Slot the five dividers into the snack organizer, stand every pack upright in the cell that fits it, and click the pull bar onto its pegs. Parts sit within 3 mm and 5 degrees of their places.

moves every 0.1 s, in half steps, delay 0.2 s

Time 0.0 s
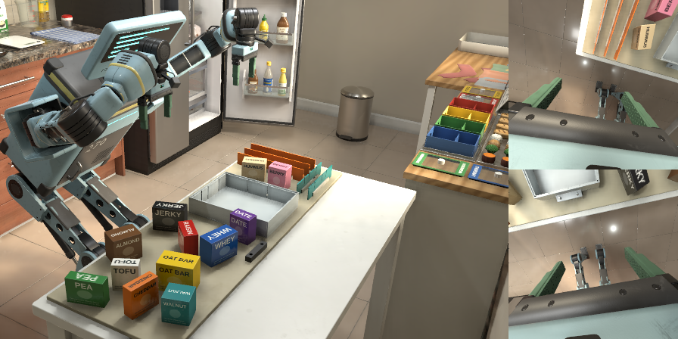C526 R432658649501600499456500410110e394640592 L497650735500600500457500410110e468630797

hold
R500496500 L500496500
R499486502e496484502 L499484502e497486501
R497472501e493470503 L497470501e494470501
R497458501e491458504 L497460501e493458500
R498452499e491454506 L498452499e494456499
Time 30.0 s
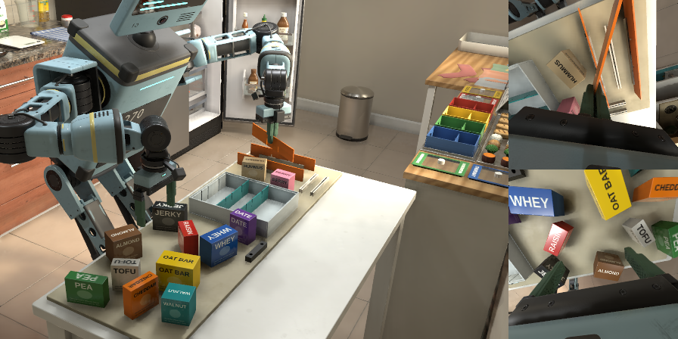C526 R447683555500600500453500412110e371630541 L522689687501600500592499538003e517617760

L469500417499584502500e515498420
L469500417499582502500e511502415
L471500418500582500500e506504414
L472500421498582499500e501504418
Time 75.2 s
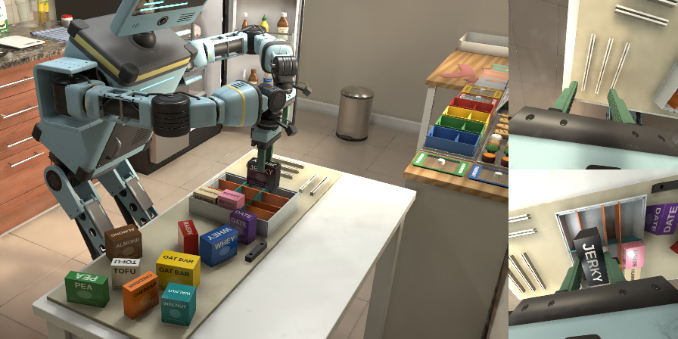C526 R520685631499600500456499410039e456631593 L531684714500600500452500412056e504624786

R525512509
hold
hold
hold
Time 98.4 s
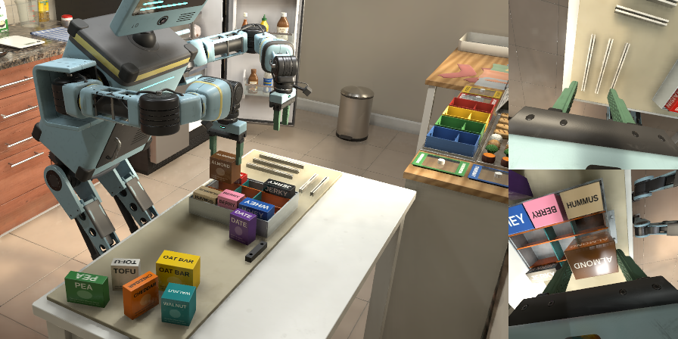C526 R486685643501600500412501547078e447625576 L531684714500600500452500412056e504623786

R500534500
R500532500
R500536500
R501542498
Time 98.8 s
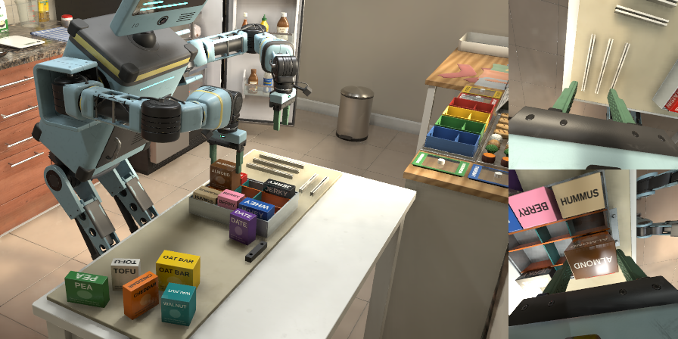C526 R486694643501600501411501546078e447631576 L531684714500600500452500412056e504623786

R501538498
R500528500
R500514500
hold
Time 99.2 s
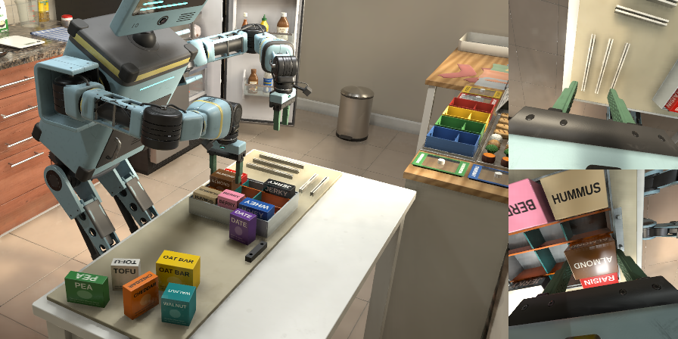C526 R486702643501600501411501546078e447636577 L531684714500600500452500412056e504623786

R500502500
hold
R500502500500500500514
R500502500500500500508
hold
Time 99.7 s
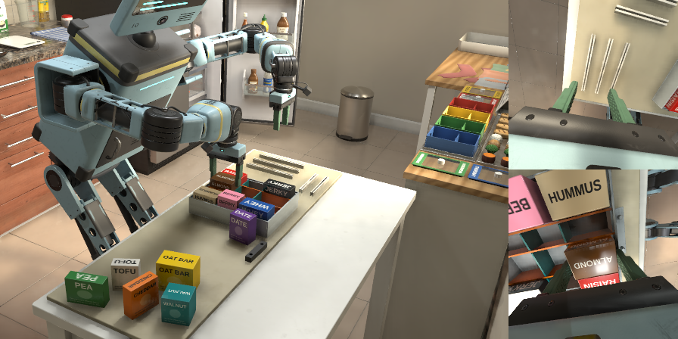C526 R486703643501600500411501547078e447636577 L531684714500600500452500412056e504623786

hold
R500496500
R500472500
R499448494500498500522
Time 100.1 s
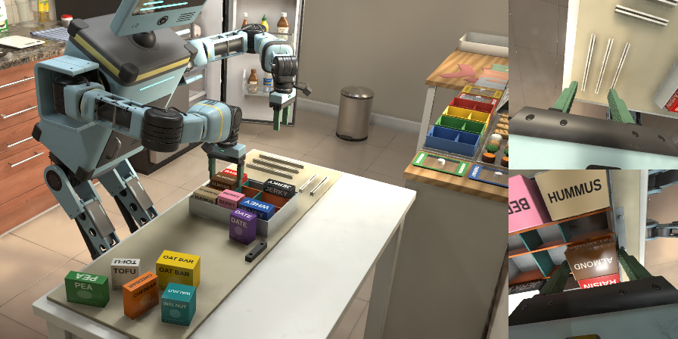C526 R486703643501600500411501547086e447636577 L531684714500600500452500412056e504623786

R495440474
R491444447500496500500e467462458
R482468416500494500500e447472438
R475492393500494500500
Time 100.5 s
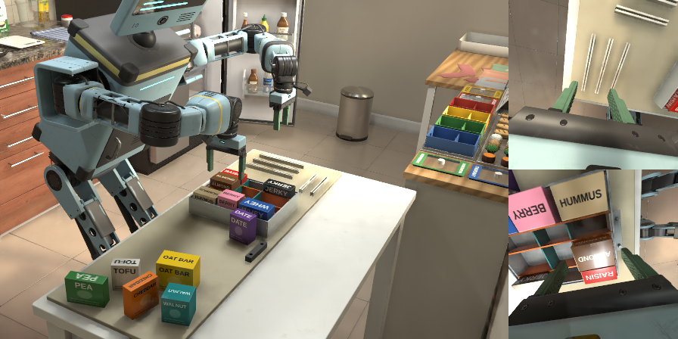C526 R486693639501600500411501545108e444629572 L531684715500600500452500412056e504623786

R473504384501494503500
R474506383499494502500
R476504384500492500500
R477504382500492500500
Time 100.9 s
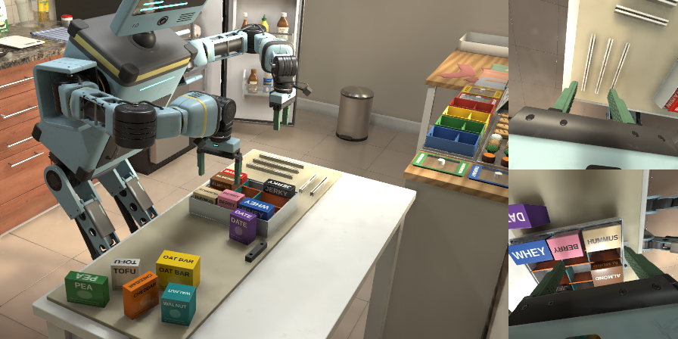C526 R481691619501600501409501542108e432628560 L531684714500600500452500412056e504623786

R477506382499492502500e421498460
R476506384497492501500
R475504385497492501500
R474504383499494502500
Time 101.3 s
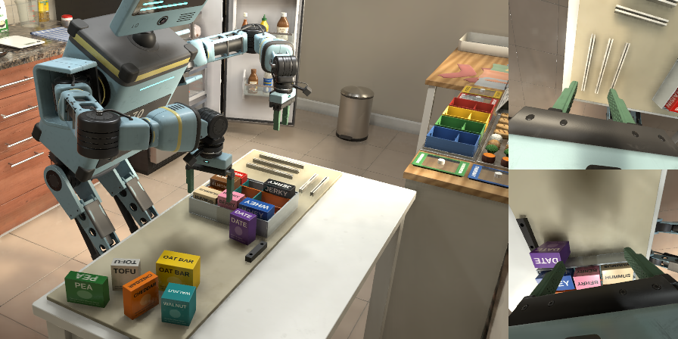C526 R476692591501600501406501535108e409629547 L531683714500600500452500412056e504622786

R477502382500494500500
R478504385500494500500
R476506384497492501500
R474504383497492501500
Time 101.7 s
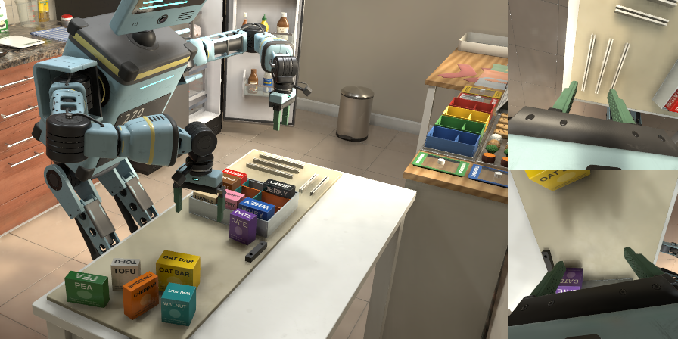C526 R471692566501600501405501531108e395630543 L531684714500600500452500412056e504622786

R475504385500494500500e465494495
R478502392500494500500e476496497
R483500414498494499500e485502498
R489502441498496499500
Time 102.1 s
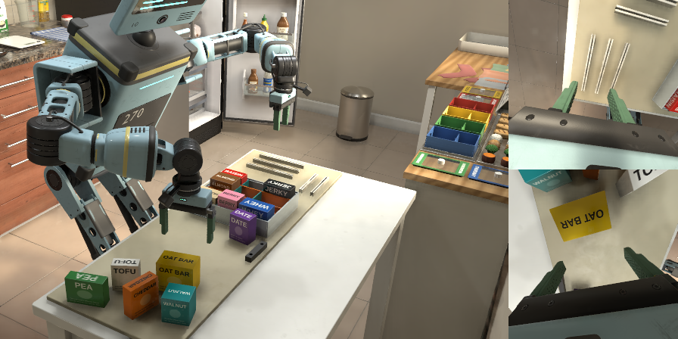C526 R466693543500600501403500526108e389630542 L531684714500600500452500412056e504622786

R495502471
R499500490
hold
hold
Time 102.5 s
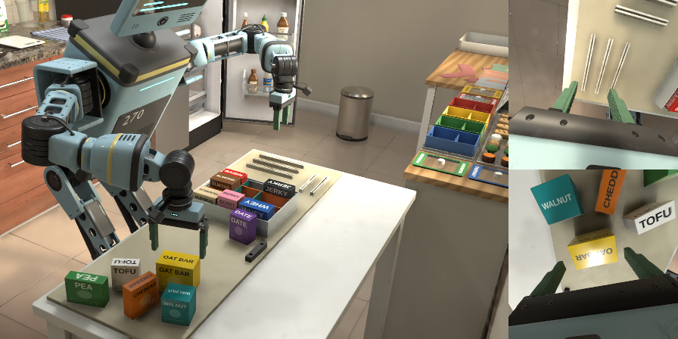C526 R463694530501600500403501523108e387631541 L531684714500600500452500412056e504623786

hold
R499500502500498500500
R501508503
R502524501
R502534501
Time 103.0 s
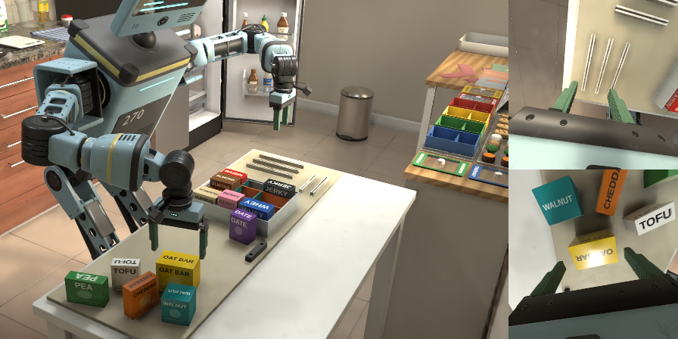C526 R463694530501600500403501522108e387631541 L531684714500600500452500412056e504623786

R500534500
R500528500500498500500
R500520500
R500512500500500500472
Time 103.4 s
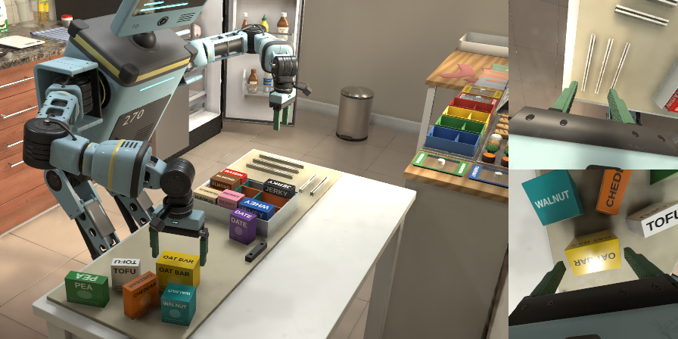C526 R464700530501600500402501522108e388634542 L531684714500600500452500412056e504623786

hold
hold
R500500500
hold
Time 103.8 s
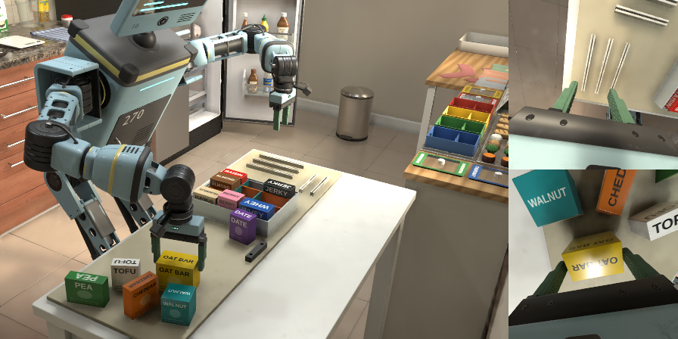C526 R464703530501600500402501522093e388634542 L531684714500600500452500412056e504623786

hold
R500486500
R500462500
R500434500
R499416502500502500500
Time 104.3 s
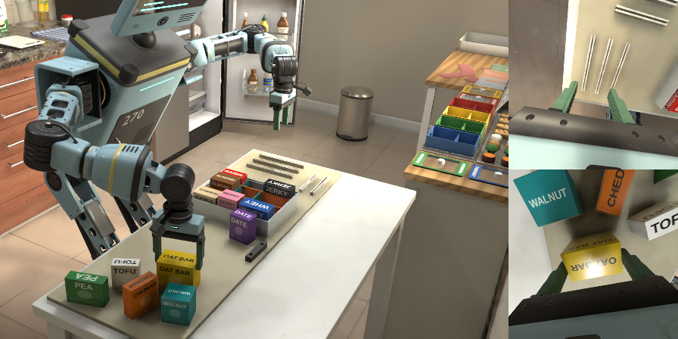C526 R464699530501600500402501522092e388633541 L531684714500600500452500412056e504623786

R507410511e502464501
R518414528500502500500
R534434552500504500500
R549460576500506500500
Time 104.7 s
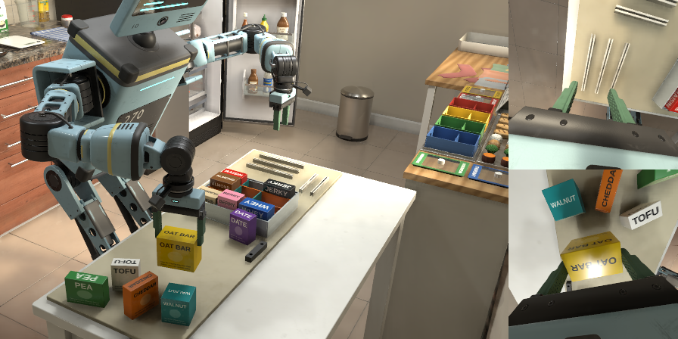C526 R465681533501600500403501523092e388627542 L531684714500600500452500412056e504623786

R559484591500506500500
R563494599500508500500
R562498600500508500500e573488519
R561498599500508500500e572486524
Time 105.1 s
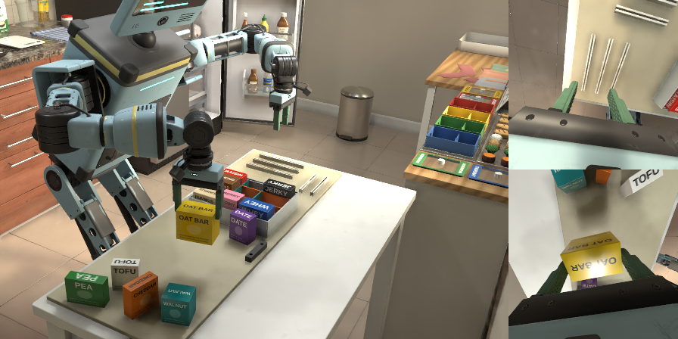C526 R477676551501600500404501528092e399624544 L531684714500600500452500412056e504623786

R562498598500508500500e572490528
R562500598500508500500e578494534
R563500599501508498500e579496540
R563500596500508500500e576496545
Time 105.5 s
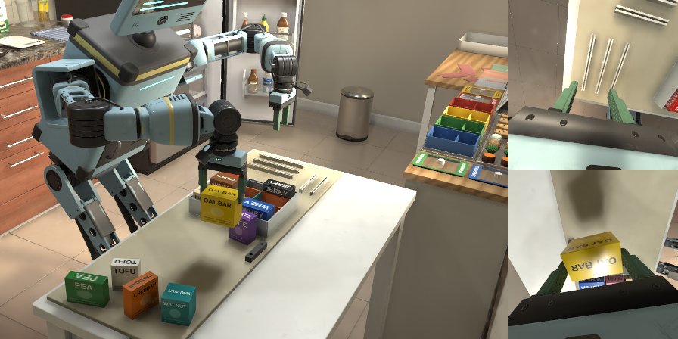C526 R490676572500600499406501534092e416622550 L531684714500600500452500412056e504622786

R564496597500508500500e578494553
R562502598500508500500e574496558
R561506599501508498500
R562508598501506498500
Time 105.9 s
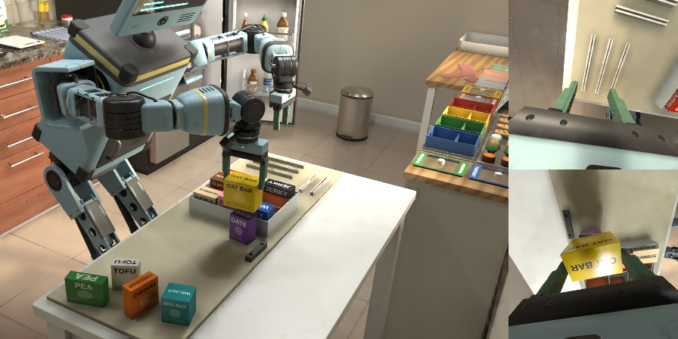C526 R502676591500600500408500539092e429621558 L531684714500600500452500412056e504623786

R561514595500506500500
R559514591500508500500
R551514581498508499500
R537510558
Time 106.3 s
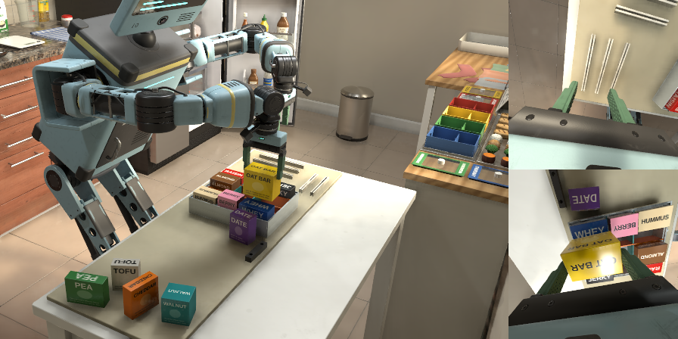C526 R517679614500600500411500545092e448623579 L531684714500600500452500412056e504623786

R521506534501502498500
R509502513
hold
hold
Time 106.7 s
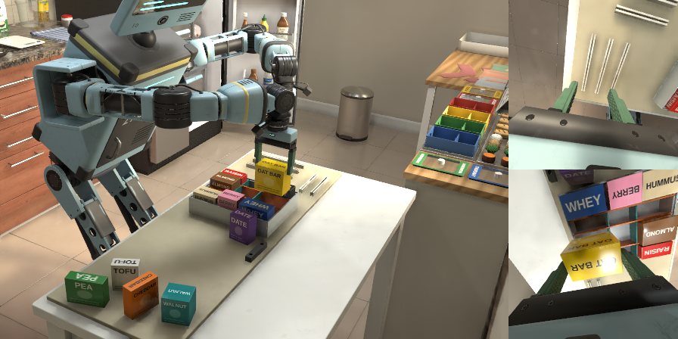C526 R522681623500600500412500547092e453625587 L531684714500600500452500412056e504623786

hold
R499516502
R497534501501500503500
R497542501
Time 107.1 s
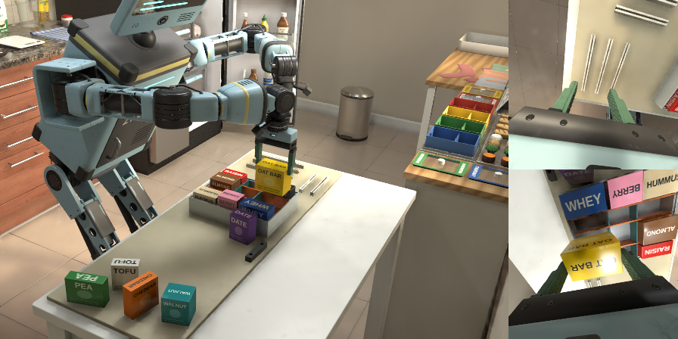C526 R522681623501600500412501547092e453625587 L531684714500600500452500412056e504623786

R500538500500500500500
R500532500
R499530502
R499538502
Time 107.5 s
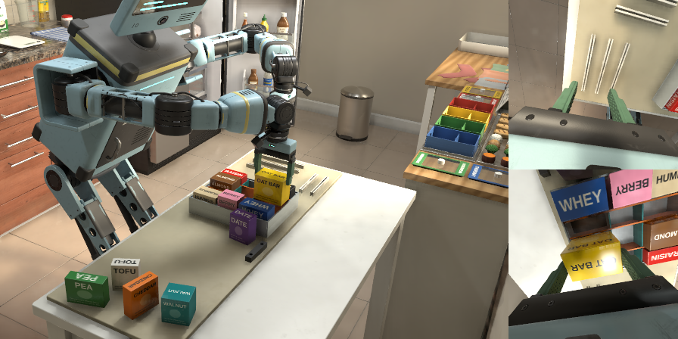C526 R522691623500600500412500547092e454630587 L531684714500600500452500412056e504623786

R498546499
R501540498
R501530498
R500514500
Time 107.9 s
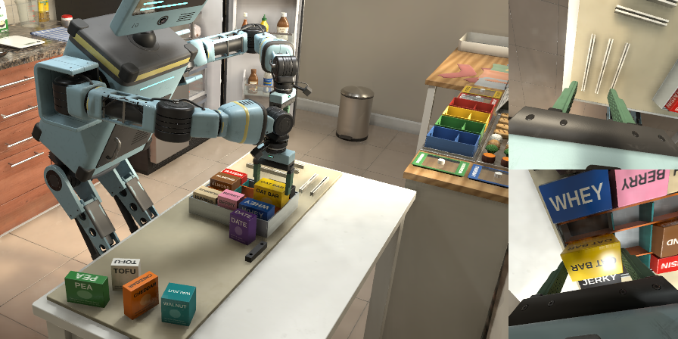C526 R522700623500600500412499547092e454635588 L531684714500600500452500412056e504623786

R500504500
hold
hold
R500500500500500500514
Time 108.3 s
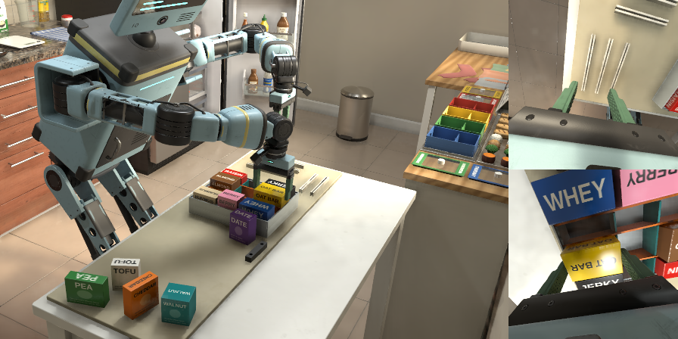C526 R522702623500600500412500547092e454636588 L531684714500600500452500412056e504623786

R500500500500500500508
hold
hold
R500486500
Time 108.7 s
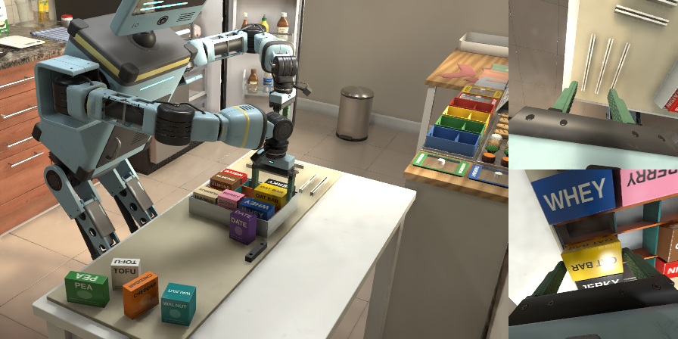C526 R522702623500600500412500547100e454636588 L531684714500600500452500412056e504623786

R500462500
R500438496500502500473
R495422490500504500500
R483434466500510500500
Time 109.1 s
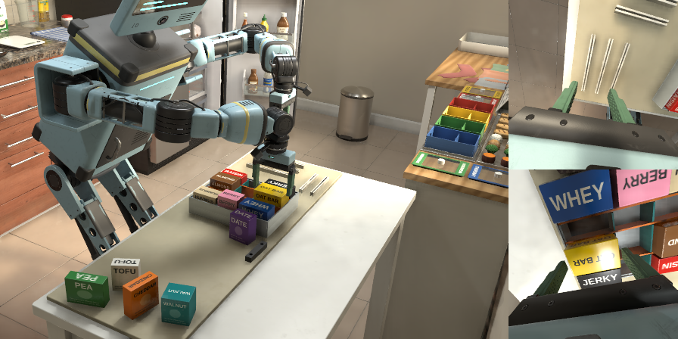C526 R522696623500600500412500547094e454634588 L531684714500600500452500412056e504623786

R466468429500522500500e464470440
R454498403499530502500e447488422
R451510394500532500500e439498420
R451512394500532500500
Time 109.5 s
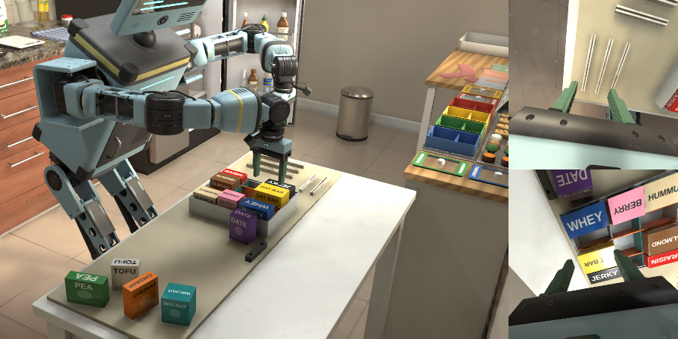C526 R515686609500600500420500560073e446626575 L531684714500600500452500412056e504623786

R452510395500532500500
R450512395501532503500
R452510395501530503500
R452510395500530500500
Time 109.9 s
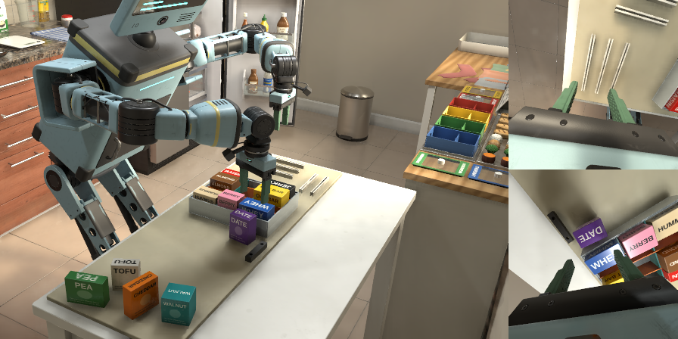C526 R505688587500600500436500577073e432627561 L531684714500600500452500412056e504623786

R451512394500532500500
R451512394499532502500
R451510397499532502500e445502471
R451510397498532499500e446498473
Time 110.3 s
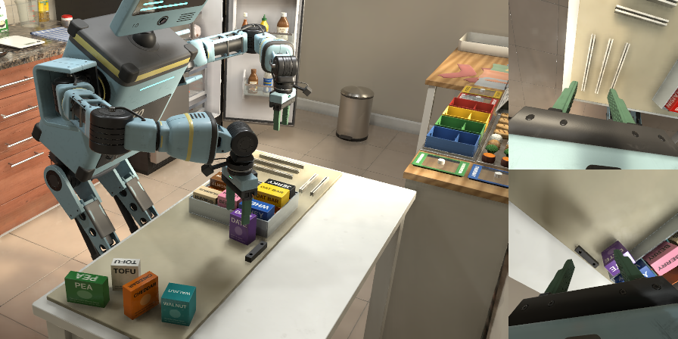C526 R495690563500600501456499590073e419629551 L531684714500600500452500412056e504623786

R452510395498532499500
R451510394498532499500
R451512394500532500500
R451510394500532500500
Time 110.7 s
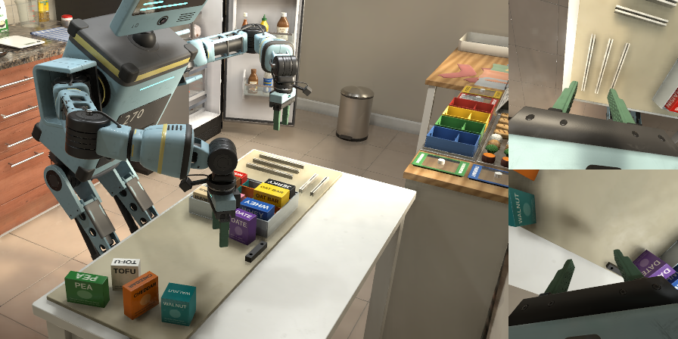C526 R486692544500600500476500597073e410629547 L531684714500600500452500412056e504623786

R452510395498532499500
R451510397497532501500
R453510398499530502500
R460508414500526500500
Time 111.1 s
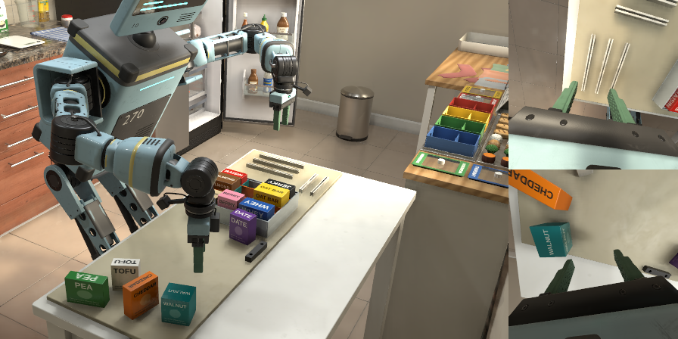C526 R474695518501600500504500600073e401632544 L531684714500600500452500412056e504623786

R469506436498520499500
R483504463498512499500
R493502484
R499500497
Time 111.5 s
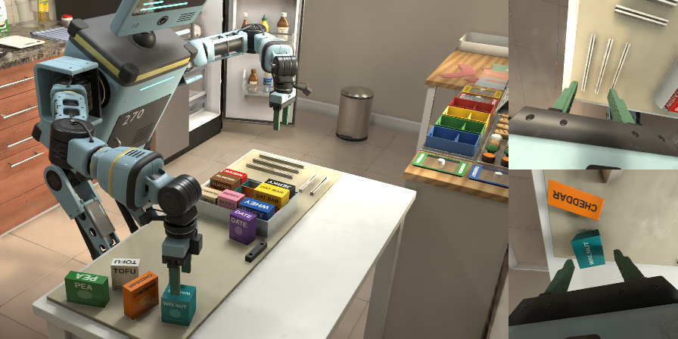C526 R467696503501600500519500598073e401633544 L531684714500600500452500412056e504623786

R502500501499500502500
hold
hold
R500514500500498500500
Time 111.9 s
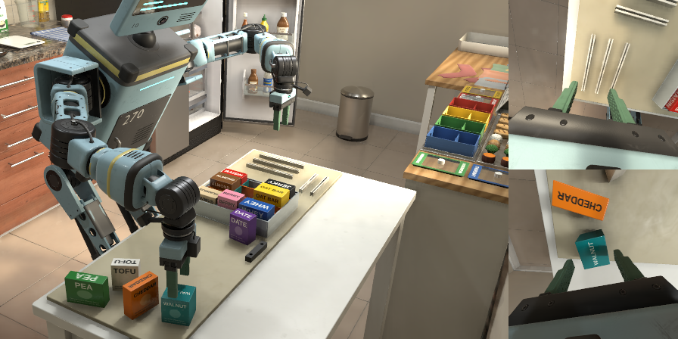C526 R467697503501600500519500598073e402633544 L531684714500600500452500412056e504623786

R500530500500496500500
R500538500
R500534500
R500526500
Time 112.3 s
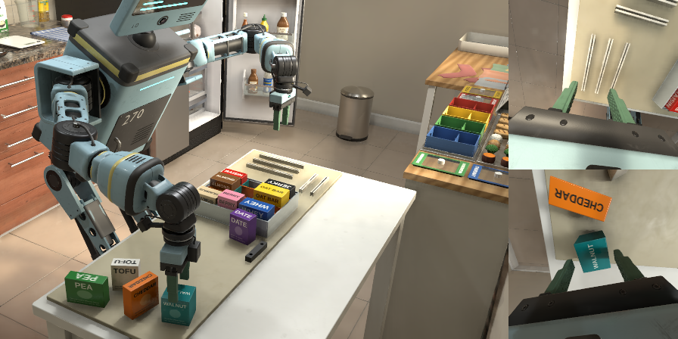C526 R467702503500600500518500598073e403636545 L531684714500600500452500412056e504623786

R500516500500500500472
R500508500
hold
hold
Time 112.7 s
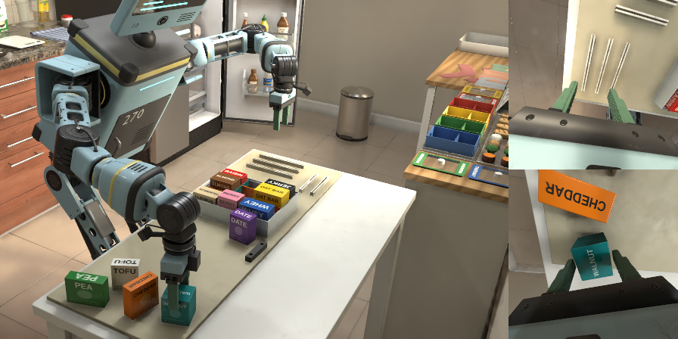C526 R467706503500600500518500598061e403637545 L531684714500600500452500412056e504623786

R500496500
R500474500e494480499
R500444500
R500418500
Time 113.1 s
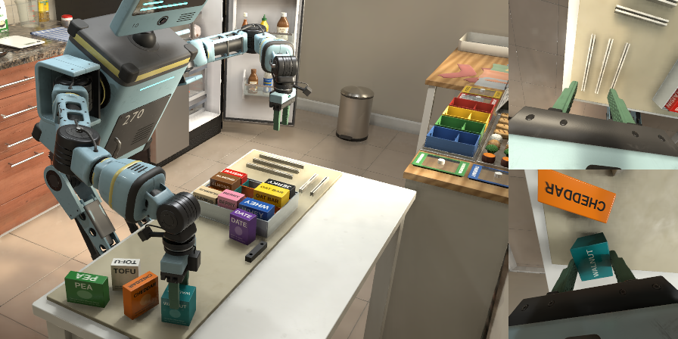C526 R467704503500600500518500598057e403636545 L531684714500600500452500412056e504623786

R502406501
R502402504
R504408512
R513436548500502500500
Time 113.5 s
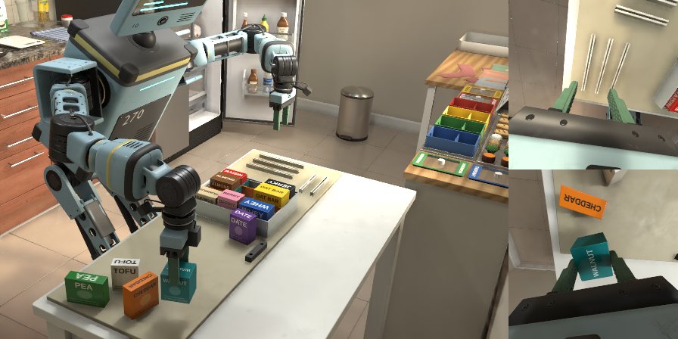C526 R467685503500600499518500598057e401628544 L531684714500600500452500412056e504623786

R524466586500506500500
R531486609500508500500
R534496616503508499500e496488500
R533500617503508499500
